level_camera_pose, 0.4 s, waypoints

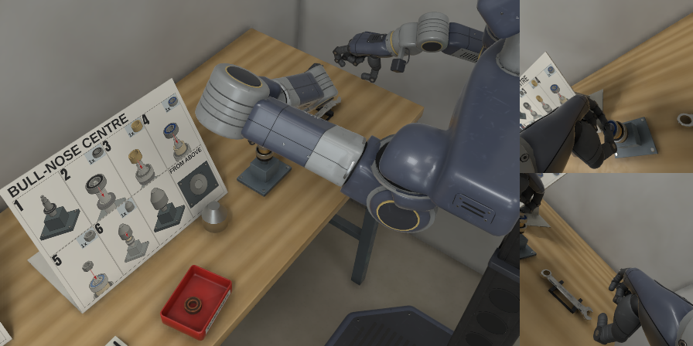R 225 925 1156, -21 96 18, -86 -27 44, 28, tips 16 17 107, 16 77 107, 6 43 74, -10 40 66, -21 39 60. L 9 961 952, 0 100 0, 93 0 -36, 4, tips 20 -33 107, 18 -60 109, 6 -44 63, -10 -41 57, -22 -41 51. Base. Camera 1077, 0 75 67, 100 0 0
R556731539479596518414473544028t500500500i500500500m500500500r500500500l500500500 L502740488500600500593500464004t500500500i500500500m500500500r500500500l500500500 B500500500

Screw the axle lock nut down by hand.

R556731539479596518414473543028t500501500 L502740488500600499555499417000t501477485i506524482m500498499r499499499 B501500500
